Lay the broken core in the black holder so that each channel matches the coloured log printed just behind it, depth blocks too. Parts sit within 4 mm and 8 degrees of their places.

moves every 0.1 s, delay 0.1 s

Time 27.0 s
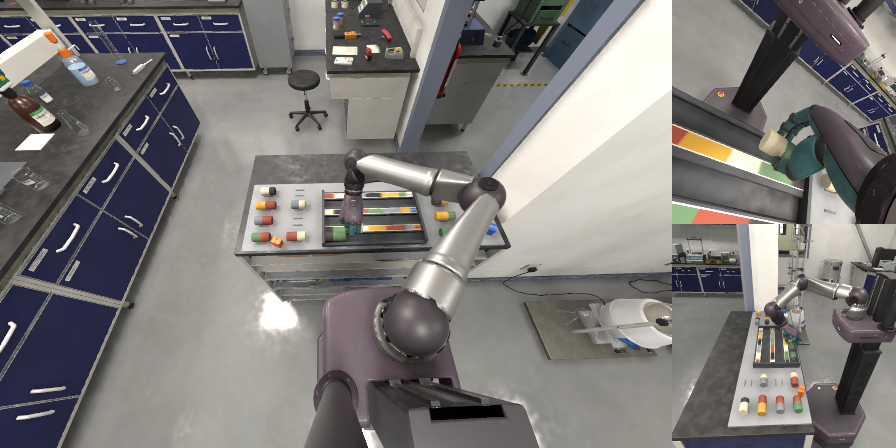C560 R517675348499600501497501400029t515525624i524569625m506569625r490543556l478542551e589609332

R502502497
hold
hold
hold
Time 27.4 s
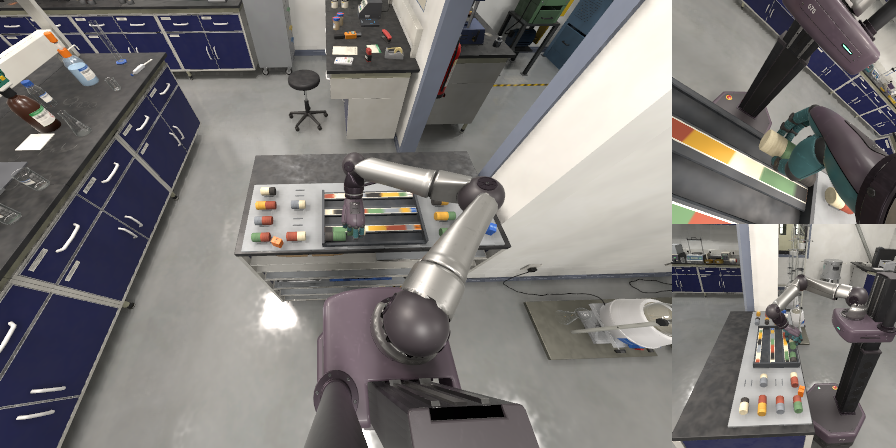C560 R518676347500600500504500400029t515525624i524569625m506569625r490543556l478542551e588609333

hold
hold
R499500499
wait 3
R500502498
R500505498
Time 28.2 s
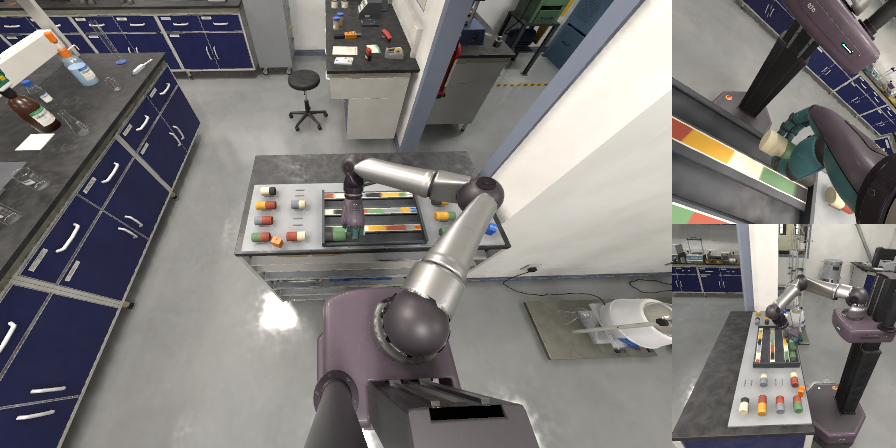C560 R518677347500600500504500400029t515525624i524569625m506569625r490543556l478542551e588609333

R500512498
R501517498
R500519499
R500518499
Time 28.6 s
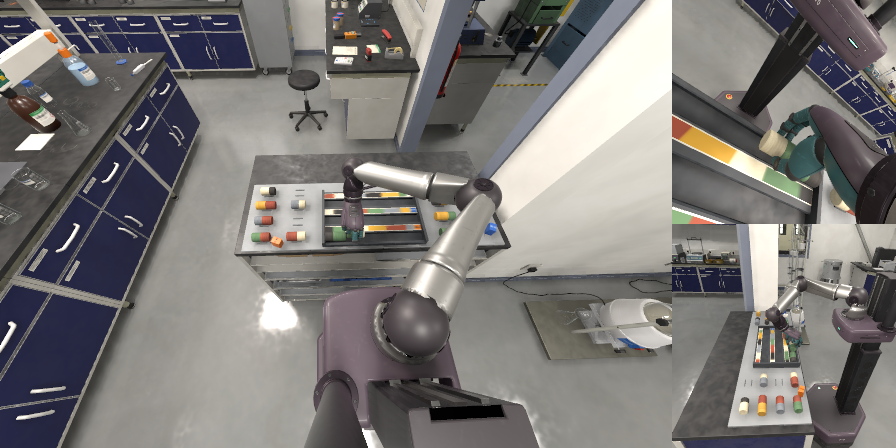C560 R518681347500600500504500400029t515525624i524569625m506569625r490543556l478542551e588611333

R498513499
R498509499
R498505499
hold
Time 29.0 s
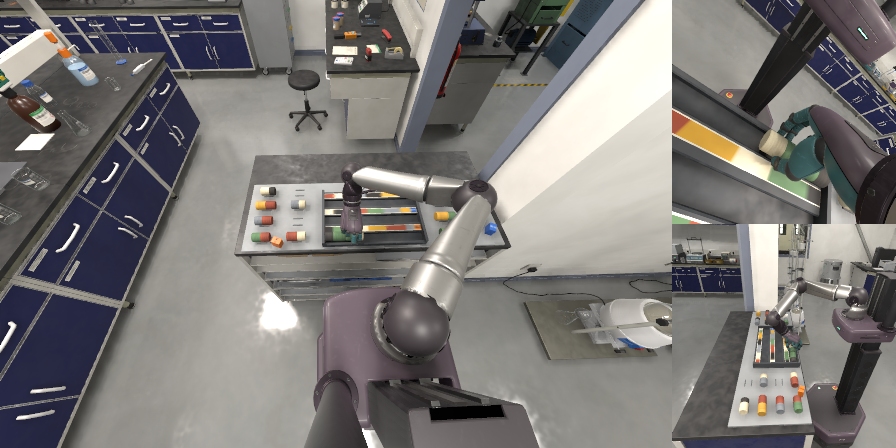C560 R517686347500600500504500400029t515525624i524569625m506569625r490543556l478542551e587613334

R499501499
hold
hold
hold
Rt502523493i499487497m500489497
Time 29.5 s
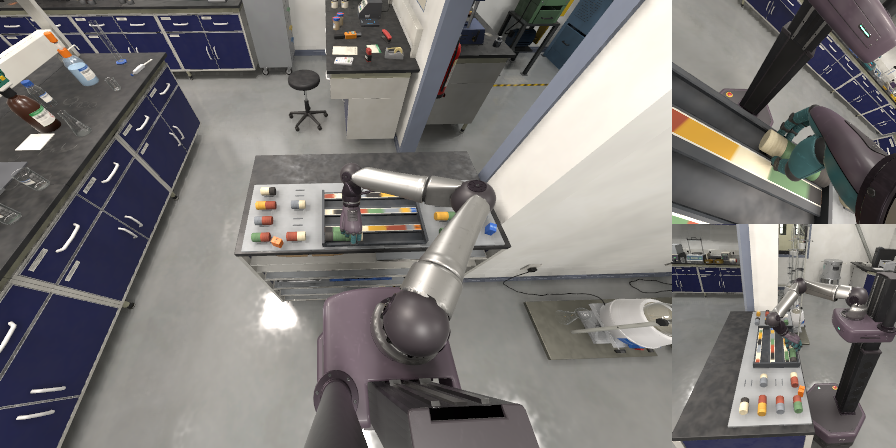C560 R517687347500600500504500400029t515525624i524569625m506569625r490543556l478542551e586614334

R500499499500501500500t501508498i500496499m500496499
Rt500499500i500501500m500501500
R500498499t500497500i500503500m500503500
R501491499t500496500i500505500m500505500
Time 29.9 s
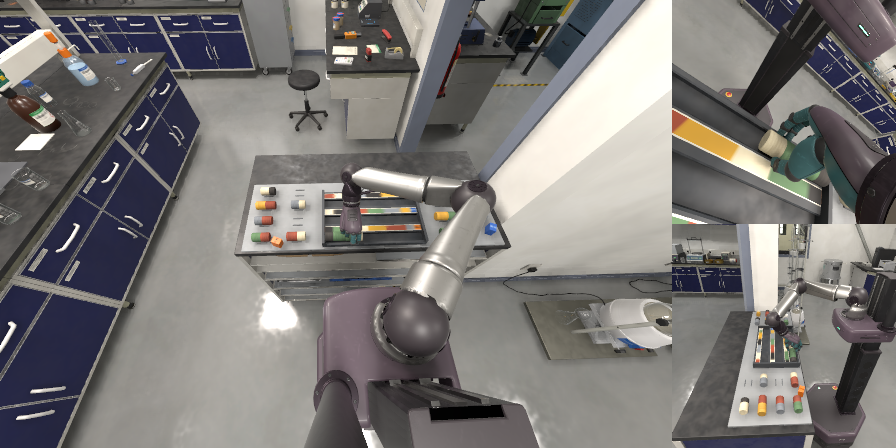C560 R516687347500600500503500400033t515523624i524571625m506571625r490543556l478542551e586614334

R503482500500501500500t500490500i500510500m500510500r500498503l500499504
R509470503500505500500t500492500i500506500m500506500r500496505l500499503
R517463507500511501500t500496500r500499505l501498506e519483485
R531470514500521500500r500500503l500499503e530487475
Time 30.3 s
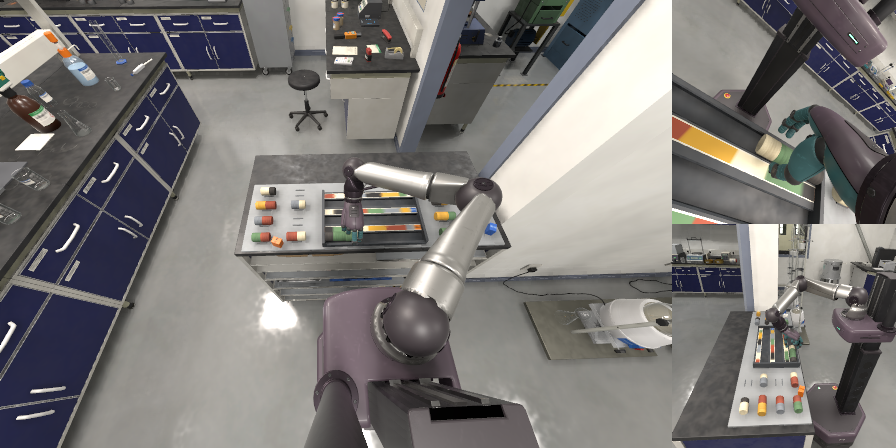C560 R518680347500600500499500400050t515514624i524579626m506579626r490540560l478541554e588610333

R544482520500530500500r500500502l500500503e537495467
R554494525500537500500r500500502l500500502
R559498527500541500500r500500502
R561500528500542500500r500500502l501500501e534501459
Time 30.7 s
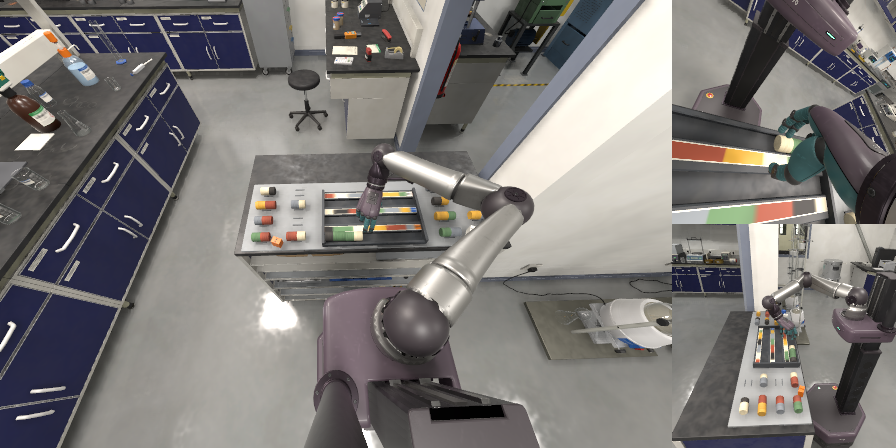C560 R533674355500600500464500407049t515514624i524579625m506579626r490541563l478540558e599607323

R562499528500543500500r500500502l501500501e529504462
R561500529500543500500r500500502
R561499529500543500500
R561500528501542499500
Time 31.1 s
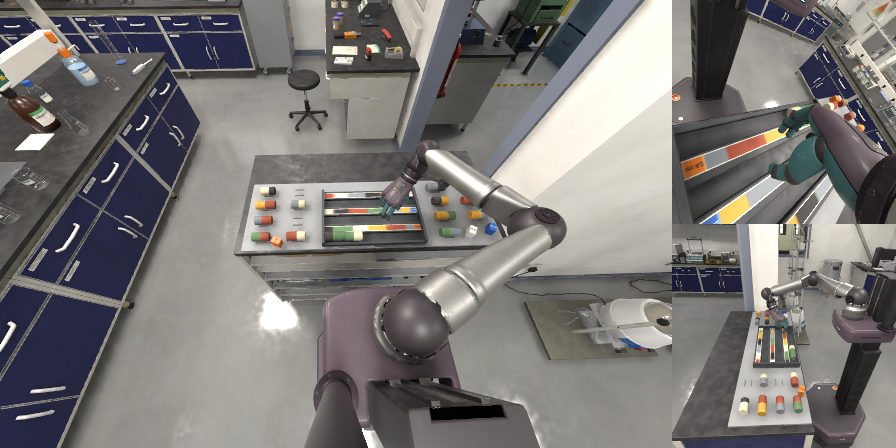C560 R554673366499600499422499438049t515514624i524579625m506579626r490541565l479540559e610607309

R561500528501542499500e515503472
R561500528501542499500e512503477
R561500529500543500500e510506478
R560499529500543500500
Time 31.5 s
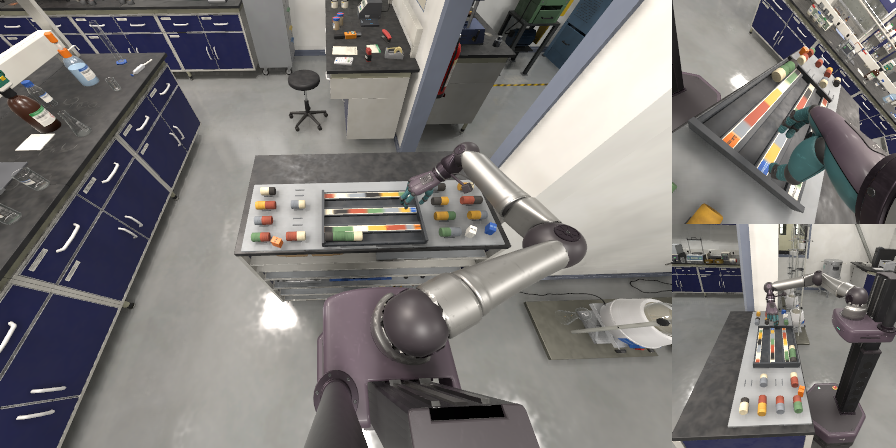C560 R576674376500600500401500485049t515514624i524579625m506579626r490541566l479540559e615608299

R560499528500542500500
R560499528501542499500
R560499528501542499500
R560499529501543499500e502499496
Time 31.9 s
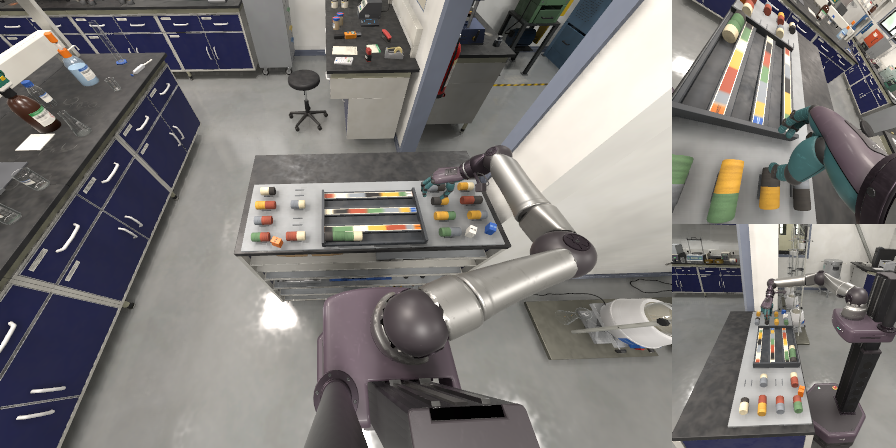C560 R598674387499600499407500536049t515514624i524579625m506579626r490541566l479540559e618608294

R560499529501543499500e501501499
R560500529501543499500
R559500529500542499500
R559500529500542499500
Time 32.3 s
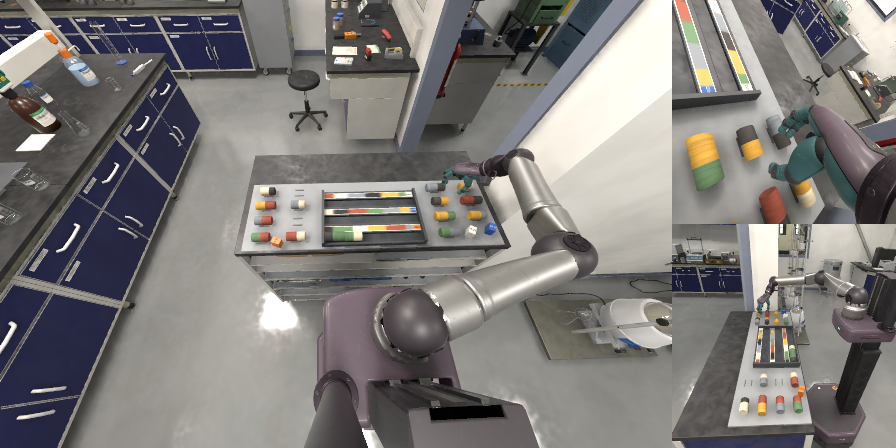C560 R619674398499600500438500578049t515514624i524579625m506579626r490541566l479540559e618609294

R557500529501541499500
R551505525501537499500
R541509521501530499500
R527511514500521499500
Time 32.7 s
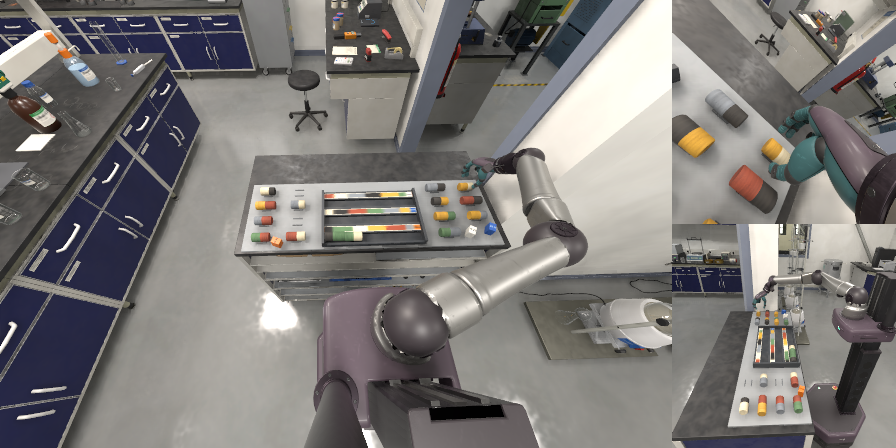C560 R639676407499600500481500598049t515514624i524579625m506579626r490541566l479540559e615607300

R515509509500512499500
R505506504
hold
hold
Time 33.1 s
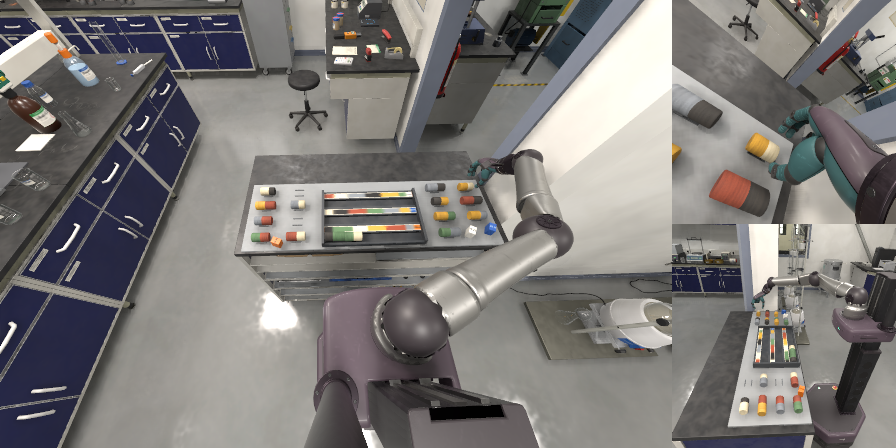C560 R645679410499600500496500600049t515514624i524579625m506579626r490541566l479540559e612609305

hold
hold
hold
R498498499
R497498499
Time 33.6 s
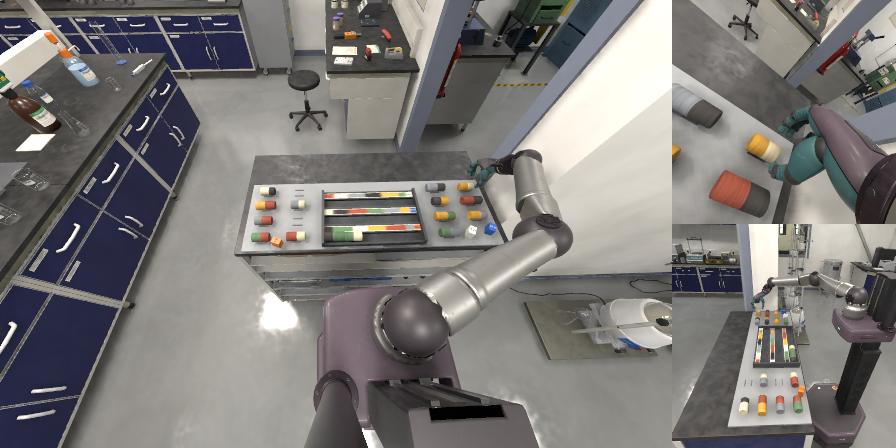C560 R645679410499600500496500600049t515514624i524579625m506579626r490541566l479540559e612609305

hold
hold
hold
R496501499t500501500
R493504500501501499500t501506499i499497499m500497499
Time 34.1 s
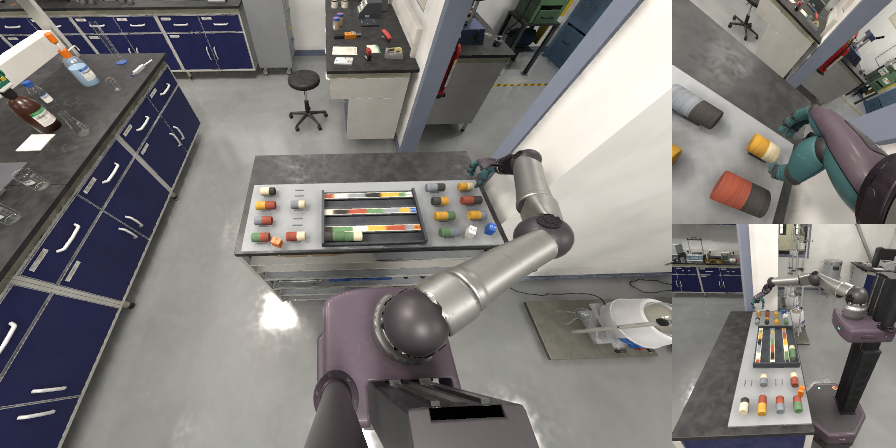C560 R645679411500600500496500600049t515514624i524579625m506579626r490541566l479540559e613609305

R491510500t500503500i500497500m500497500e502504497
R491516500t500507500i500496500m500496500e502511499
R494521499t500499500i500501500m500500501e500514502
R497521499t500498500i500501500m500501500e499513503
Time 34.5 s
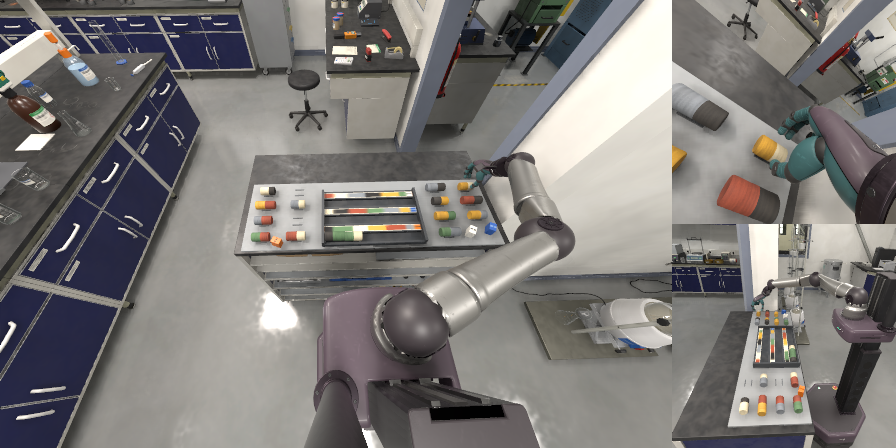C560 R642683411500600500496500600040t515520624i524575625m506575625r490541566l479540559e613610304

R498517499m500501500e499511504
R498511499
R499504499
hold
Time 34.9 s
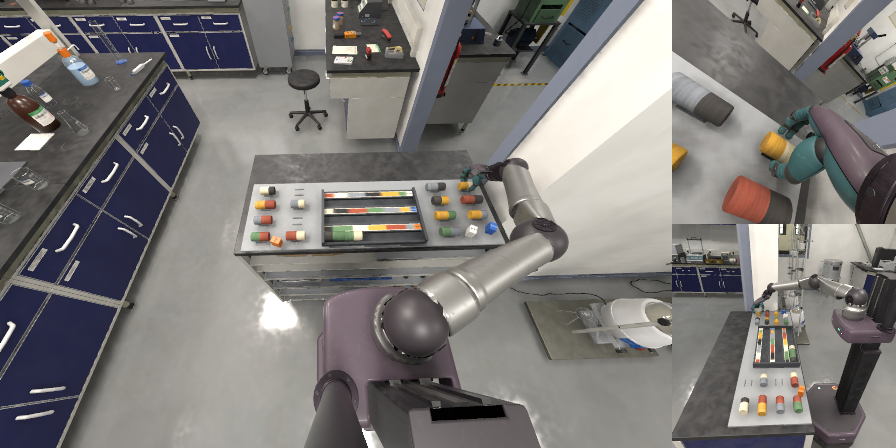C560 R642688411500600501496499600044t515517624i524577625m506576626r490541566l479540559e613613304

hold
hold
Rt500512500i500488500m500488500
hold
Rt500508500i500492500m500495499
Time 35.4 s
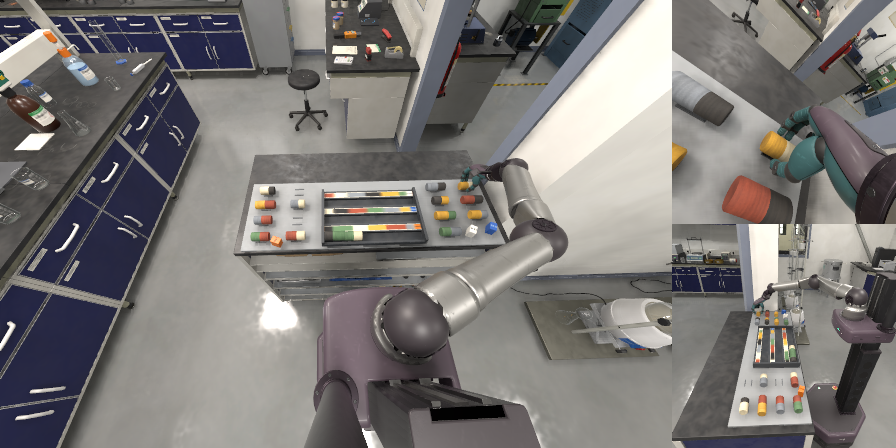C560 R642688411500600501496499600033t515522624i524570626m506570626r490541566l479540559e613613304

Rt501507498i499499499m500498498
Rt502520494i498493497m500492496r500500497l500500498
Rt503530489i498487495m499486494
R499498499t503528490r500500497l501500497
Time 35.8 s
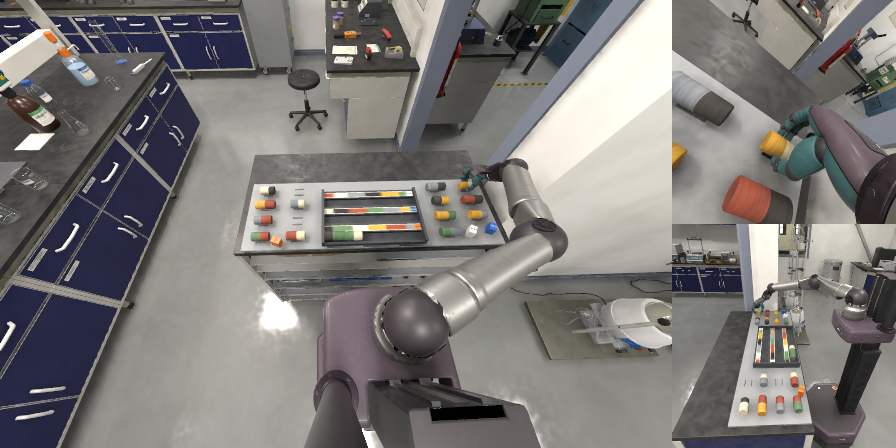C560 R642688411500600501496499600030t515525624i523570625m507570625r490541564l479540558e613613304

R499495499t502529490i499484496m499484494r500500497
R499489499l501501498
R498480499499501500500i498484496r500500497l500500498
R494465497499504500500
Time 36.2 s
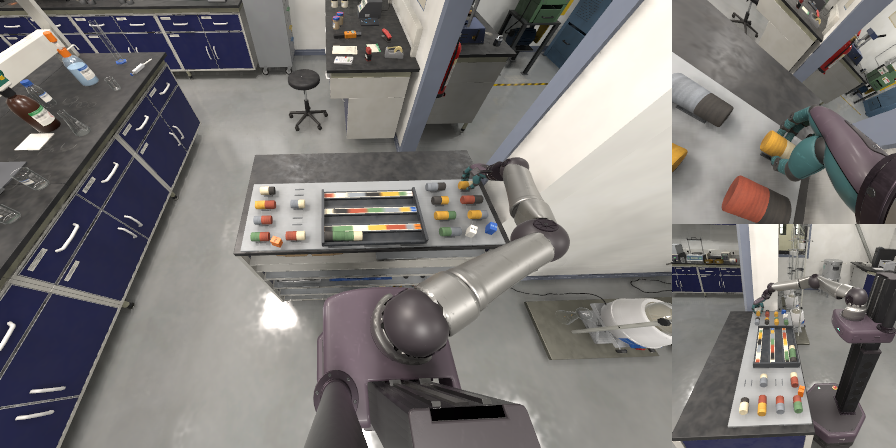C560 R642686411500600501496499600029t515525624i524569625m506569625r490541561l479540555e613612304

R488454493499509500500r500501497l500500498
R476458487500518500500
R465472480500527500500e484415491
R458488476500532500500r500501498l500501498e464407508
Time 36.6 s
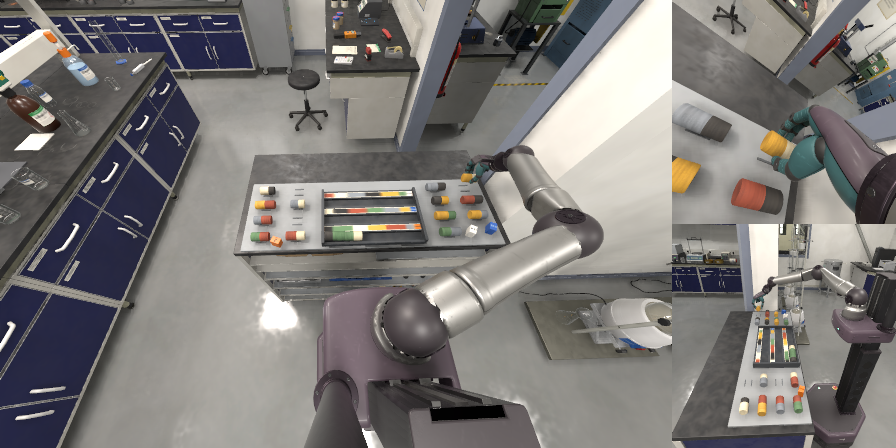C560 R636673409501600500511500599029t515525624i523569625m506569625r490541558l479540553e613598300

R458496474500533500500
R459500474500533501500
R461499474500533501500
R462497475500534500500
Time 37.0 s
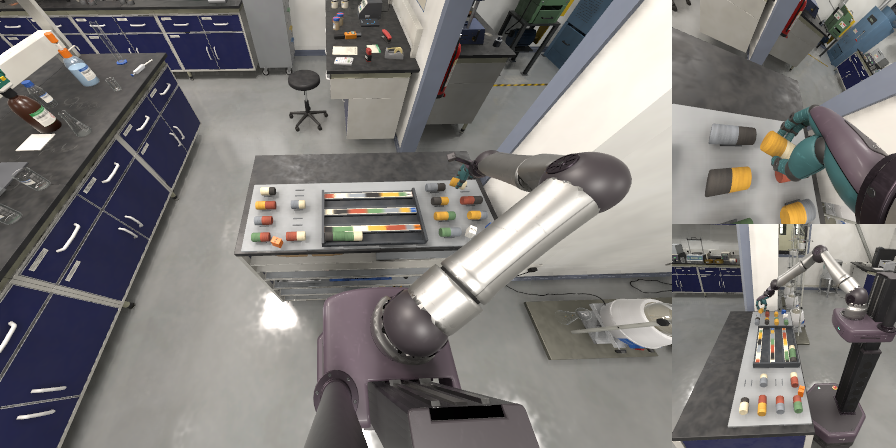C560 R622673400500600499548501588029t515525624i523569625m506569625r490542556l478541551e596568307

R462496476500534499500e401470542
R457496475500537499500e406481532
R452497472500540499500e413489522
R447498469500544499500e422493514
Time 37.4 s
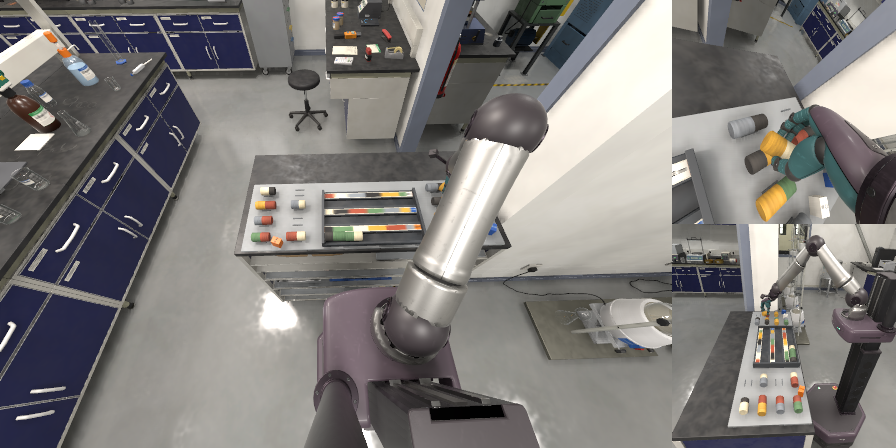C560 R608672391499600500580501561029t515525624i523569625m506569625r490542556l478541551e563554321

R444499467499547499500
R442499466499548499500
R441501465499548500500
R440501465498548500500
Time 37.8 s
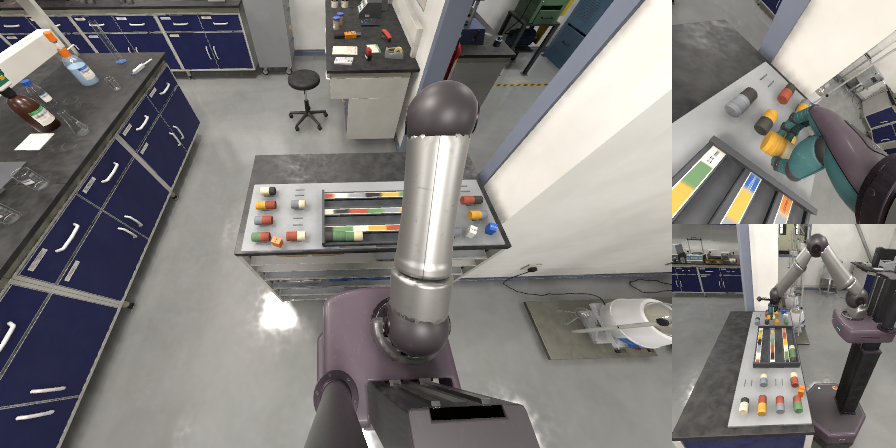C560 R589671380500600501600500509029t515525624i523569625m506569625r490542556l478541551e539551324

R440501465498549501500
R439501466498549501500e481505503
R439501466498548501500e486505503
R439502465498548501500
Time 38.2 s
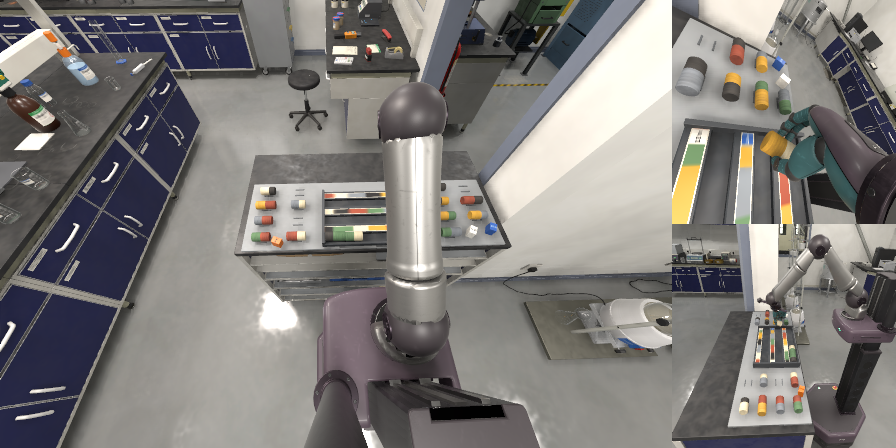C560 R569671368501600502588500452029t515525624i523569625m506569625r490542556l478541551e528552324

R440502465498548501500
R440501465499548501500
R441501466499547502500
R446504469499542502500e484503499
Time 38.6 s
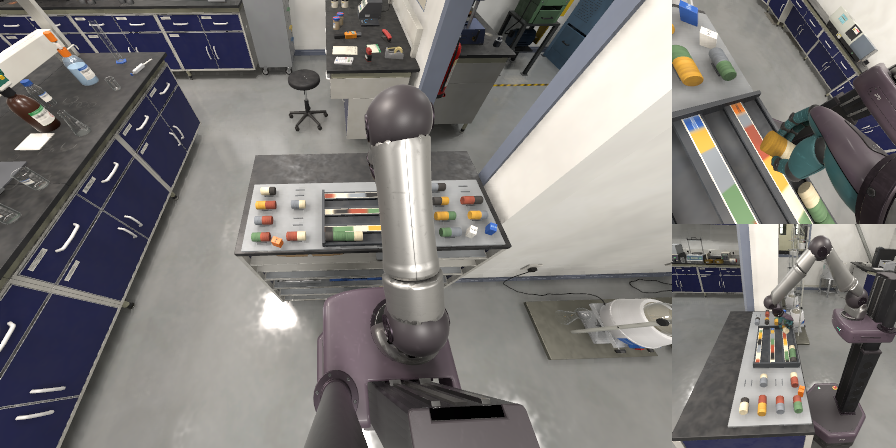C560 R549672356502600501547500412029t515525624i523569625m506569625r490542556l478541551e523552324

R454509474498536502500e477507501
R467511481498526502500i499485496m500485495r499501500l500501500e477510502
R479510488499516502500e483509503
R490507494
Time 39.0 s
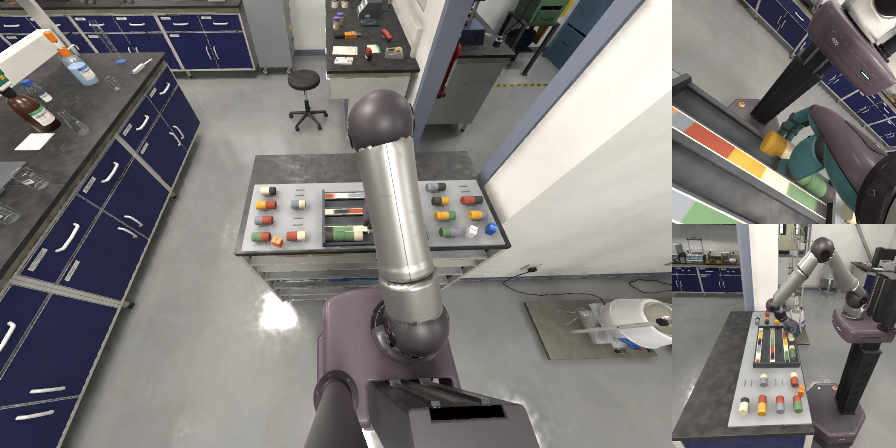C560 R535674348501600500508500400029t515525624i524569625m507569625r490543556l478542551e517553323

R497503497499503501500
hold
hold
hold
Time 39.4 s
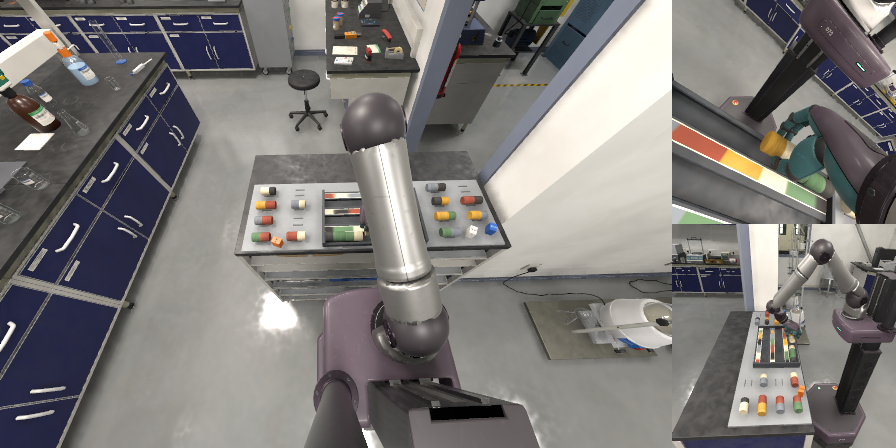C560 R533676347500600499504499400029t515525624i524569625m507569625r490543556l478542551e514555324

hold
hold
R502500499
hold
R502500499501500500500
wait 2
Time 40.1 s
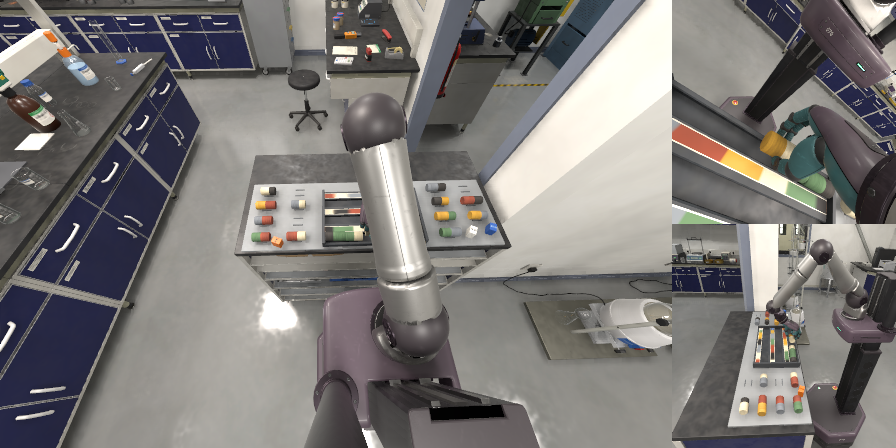C560 R533676347500600499504499400029t515525624i524569625m507569625r490543556l478542551e514555324

hold
R500502499500501500500
R500506499500502501500e494508504
R500513499e488514507
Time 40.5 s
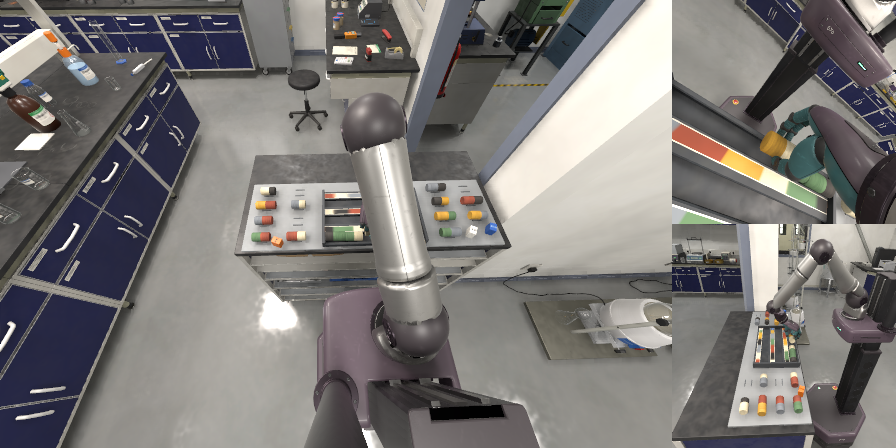C560 R533677347500600500503500400029t515525624i524569625m507569625r490543556l478542551e514555324

R500517500e483518509
R500519500e484519509
R500517499e486517508
R500514498e489514506
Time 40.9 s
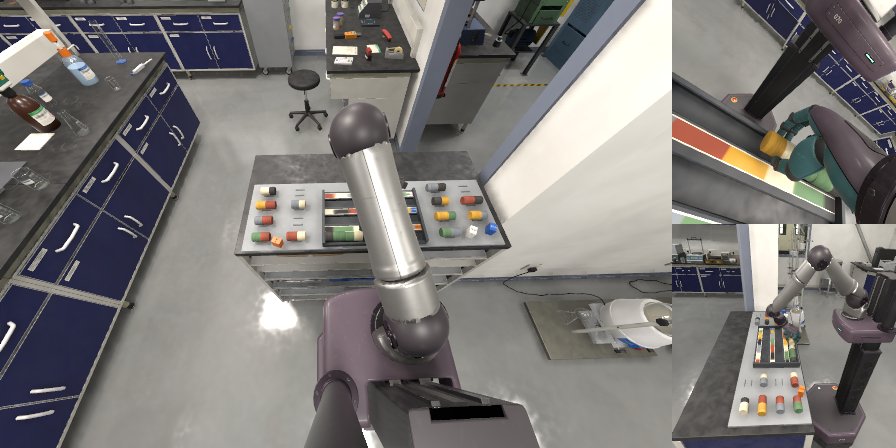C560 R532683347500600500502500400029t515525624i524569625m507569625r490543556l478542551e509560326

R499509499e489511503
R499505499e490509501
R499502499e490507500
hold
